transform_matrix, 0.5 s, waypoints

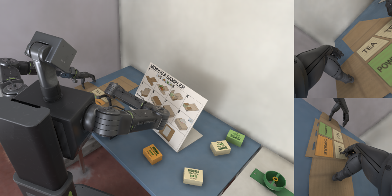R 480 -1 817, 8 5 -100, 84 53 10, 70, tips 12 -2 105, 18 81 105, 3 81 105, -10 81 102, -23 80 90. L 589 203 823, 20 -12 -97, -84 48 -24, 70, tips 13 2 104, 18 -80 105, 3 -81 105, -10 -82 102, -23 -81 90. Base. Camera -488 -533 1709, 75 23 -62, 32 -95 4
right matrix: -0.531 0.843 0.083 0.480 0.847 0.529 0.050 -0.001 -0.002 0.097 -0.995 0.817; gripper: 0.070; thumb: 0.012 -0.002 0.105; index: 0.018 0.081 0.105; middle: 0.003 0.081 0.105; ring: -0.010 0.081 0.102; little: -0.023 0.080 0.090
left matrix: -0.496 -0.844 0.204 0.589 -0.869 0.481 -0.120 0.203 0.003 -0.236 -0.972 0.823; gripper: 0.070; thumb: 0.013 0.002 0.104; index: 0.018 -0.080 0.105; middle: 0.003 -0.081 0.105; ring: -0.010 -0.082 0.102; little: -0.023 -0.081 0.090
base: 0.000 0.000 0.000

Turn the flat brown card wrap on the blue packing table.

right matrix: -0.542 0.836 0.086 0.481 0.841 0.539 0.052 -0.001 -0.003 0.100 -0.995 0.815; gripper: 0.071; thumb: 0.013 -0.002 0.104; little: -0.024 0.082 0.089
left matrix: -0.487 -0.848 0.210 0.582 -0.873 0.472 -0.122 0.208 0.004 -0.243 -0.970 0.817; gripper: 0.071; thumb: 0.013 0.002 0.105; index: 0.018 -0.081 0.106; little: -0.024 -0.082 0.089
